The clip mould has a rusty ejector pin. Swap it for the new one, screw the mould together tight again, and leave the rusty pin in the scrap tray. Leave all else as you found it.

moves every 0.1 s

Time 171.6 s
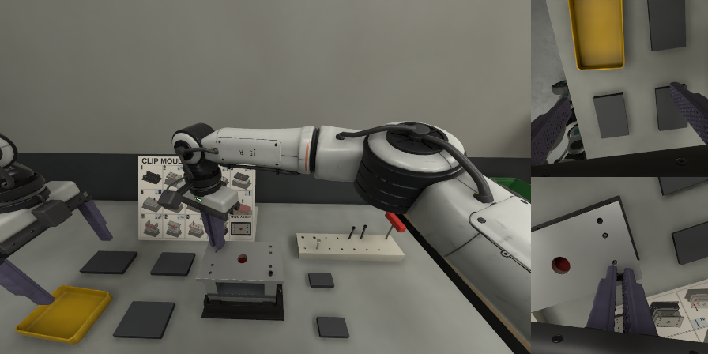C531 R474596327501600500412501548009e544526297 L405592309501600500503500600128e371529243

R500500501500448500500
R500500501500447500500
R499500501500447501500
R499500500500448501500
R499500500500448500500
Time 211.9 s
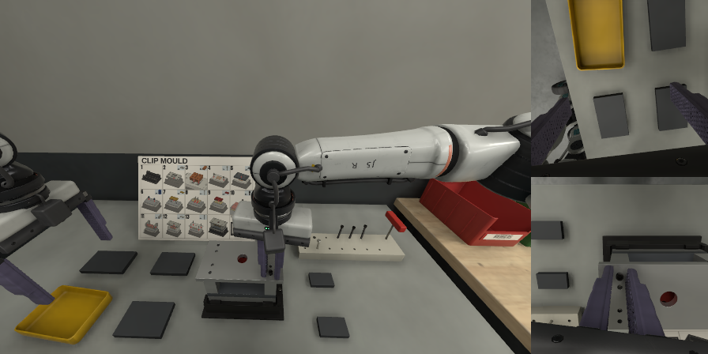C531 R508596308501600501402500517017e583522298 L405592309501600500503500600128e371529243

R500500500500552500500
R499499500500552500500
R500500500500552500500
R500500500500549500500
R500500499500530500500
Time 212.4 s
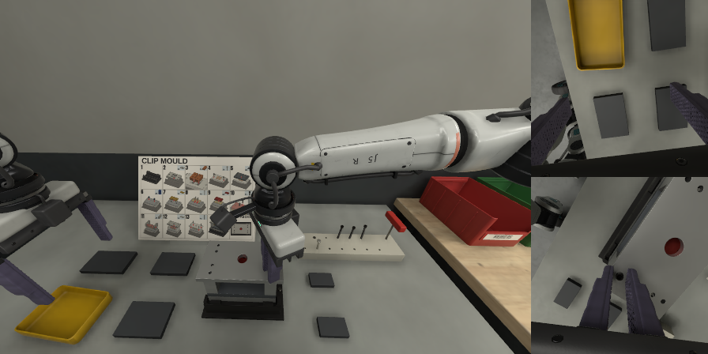C531 R508596308501600500465500594017e582517296 L405592309501600500503500600128e371529243

R499500500500510500500
R500500500
R500500500500500500483
hold
hold
hold
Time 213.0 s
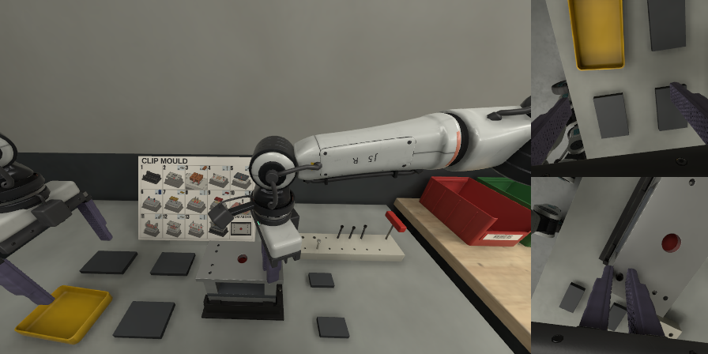C531 R508596308501600500468500595010e582516296 L405592309501600500503500600128e371529243

hold
hold
R500500500500496500500
R500500500500477500500
R501500500500458500500
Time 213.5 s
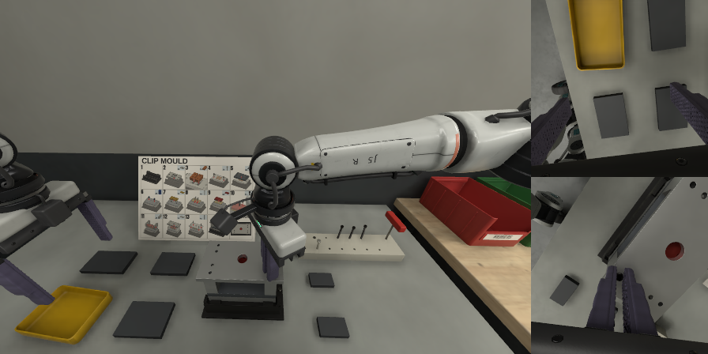C531 R508596308501600500454500589009e582517296 L405592309501600500503500600128e371529243

R501500500500450499500
R500500500500448499500
R500500501500447500500
R500500501500447500500
R500500501500448500500
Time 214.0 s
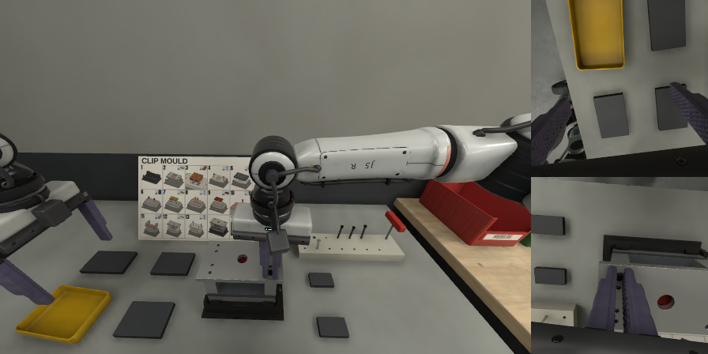C531 R508596307501600501400501500009e582523298 L405592309501600500503500600128e371529243

R500500501500448500500e501505501
R500500501500448500500
R500500501500448500500
R500500501500447500500
R500500500500447501500
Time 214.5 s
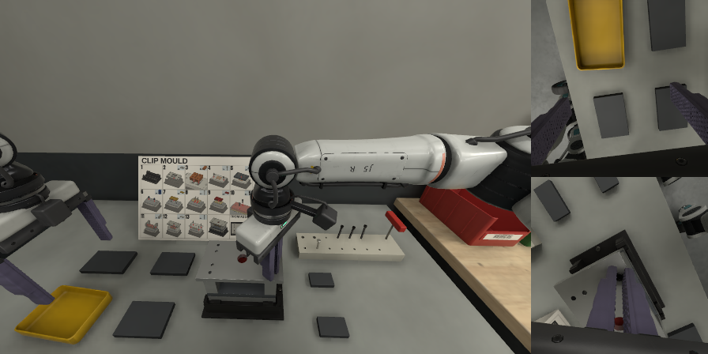C531 R508596307500600501438501422009e583527299 L405592309501600500503500600128e371529243

R499500500500448501500
R499499500500448500500
R499500500500447500500
R499500500500447500500e499504501
R499500500500448500500
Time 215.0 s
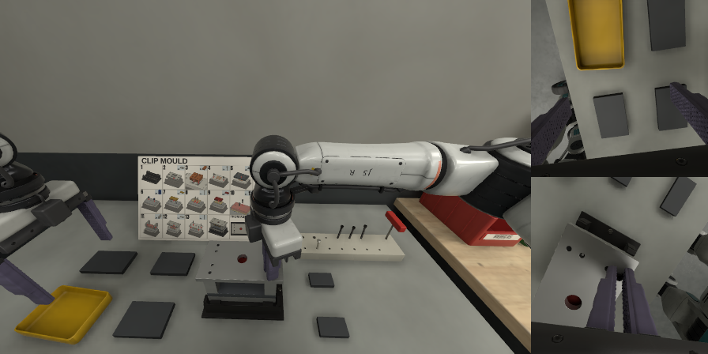C531 R509596307499600501533501406009e583530299 L405592309501600500503500600128e371529243

R499500500500448500500
R499500500500447500500
R499500499500447500500
R499500499500448500500
R500500499500448500500
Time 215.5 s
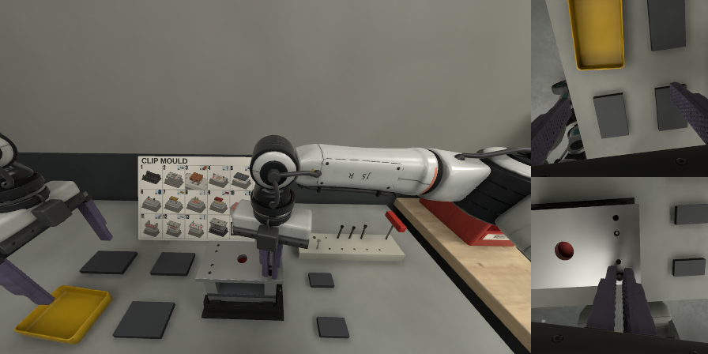C531 R509596308499600500599501487009e583534300 L405592309501600500503500600128e371529243

R500500499500447500500e500501500
R499500499500447500500
R500500499500448499500
R500500500500448499500
R500500500500447499500
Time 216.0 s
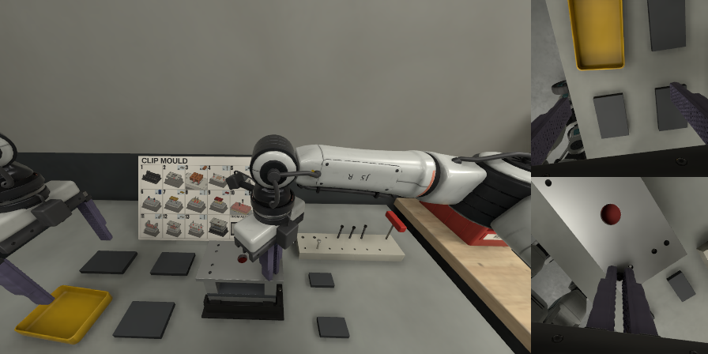C531 R509596309500600499564500577009e583535300 L405592309501600500503500600128e371529243

R500500500500451500515
R500500500500470500508
R500500500500490500500
hold
hold
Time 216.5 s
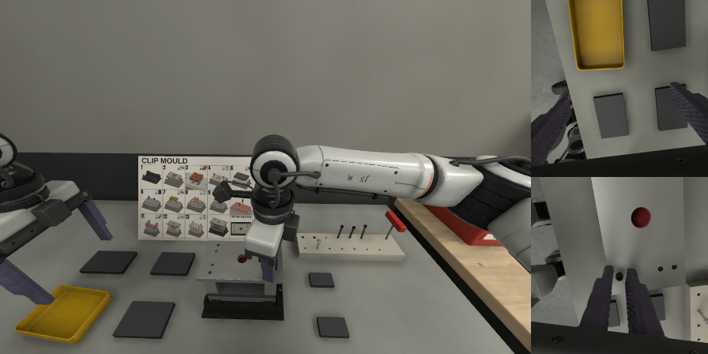C531 R508596309500600499532500595017e583537300 L405592309501600500503500600128e371529243

hold
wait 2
R500499500500522500500
R500499500500544500500
R500500500500551500500
R500501500500552500500
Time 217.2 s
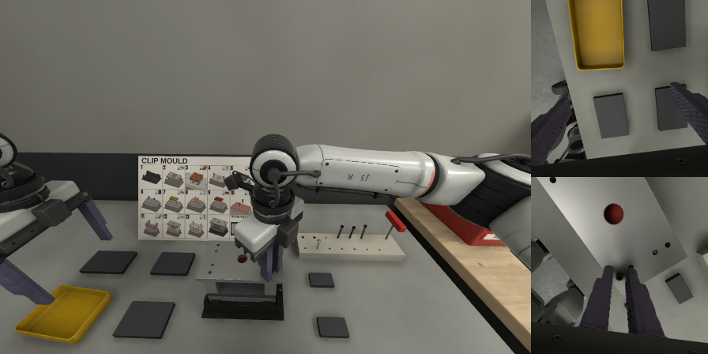C531 R509595309500600499575500566017e583536300 L405592309501600500503500600128e371529243

R500501500500552500500e501493499
R500500499499552500500
R500499499499552501500
R500500500500552500500
R501501500500552500500
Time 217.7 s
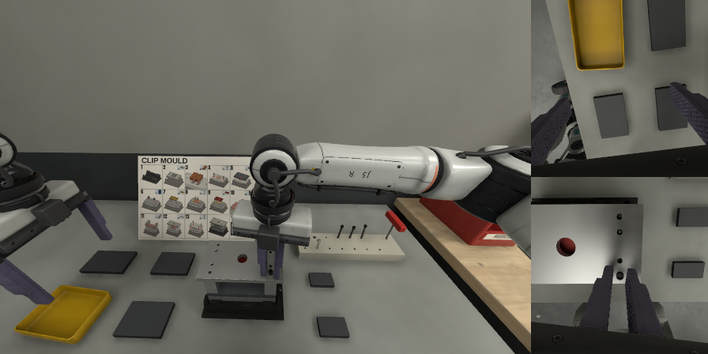C531 R509595308499600499596501472017e583533300 L405591309501600500503500600128e371529243

R500500500500551500500
R500500500500551500500
R500500500500552500500
R500500500500552500500e501493499
R500500500500552500500
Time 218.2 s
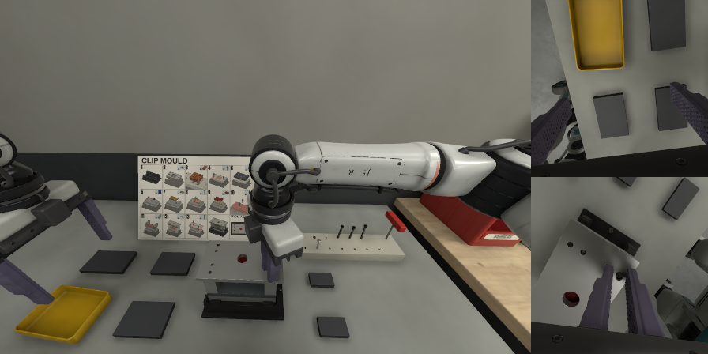C531 R509596307499600500529500404017e583530299 L405592309501600500503500600128e371529243

R500500500500552501500
R500500500500552501500
R501499500500552500500e499491498
R500499500500552500500
R499500501500552500500
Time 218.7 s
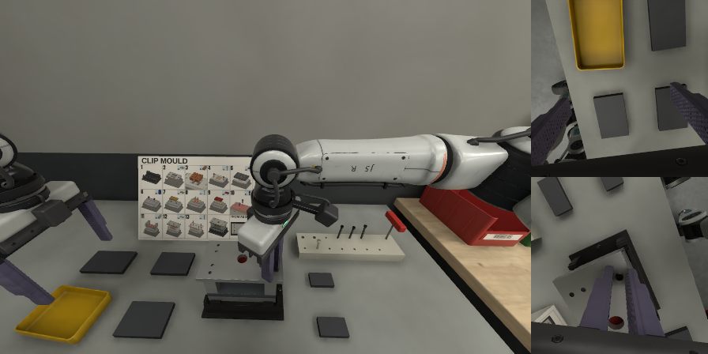C531 R508595307499600501436501423017e583527299 L405592309501600500503500600128e371529243

R500500500500552500500
R500500500500551500500
R500500500500551500500e500489497
R500500500500552500500
R500500500500552500500
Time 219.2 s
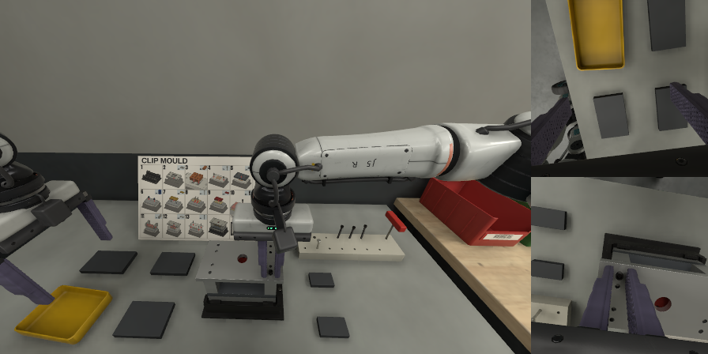C531 R507595308500600501401500512017e583522297 L405592309501600500503500600128e371529243

R500500500500552500500
R500500500500552500500
R500500499500552500500
R500500500500548500500
R500500500500529500500
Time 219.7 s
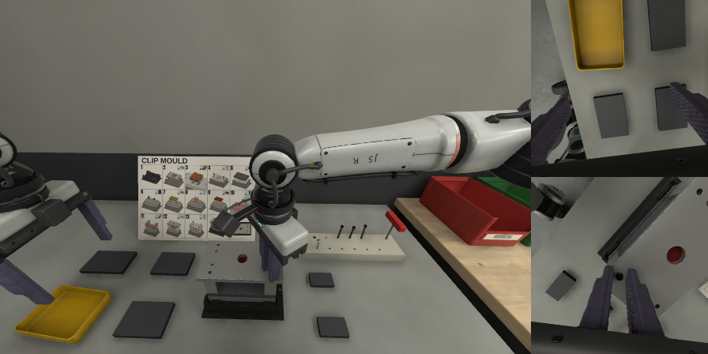C531 R508595308501600500447500585017e582517296 L405592309501600500503500600128e371529243

R500500500500510500500
hold
R500500500500500500483
hold
hold
hold
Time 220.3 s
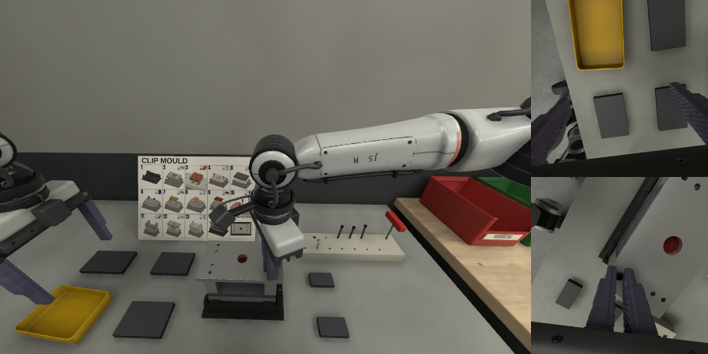C531 R508596308501600500462500593009e582517296 L405592309501600500503500600128e371529243

hold
hold
R500500500500496500500
R500500500500478500500
R500500500500458500500
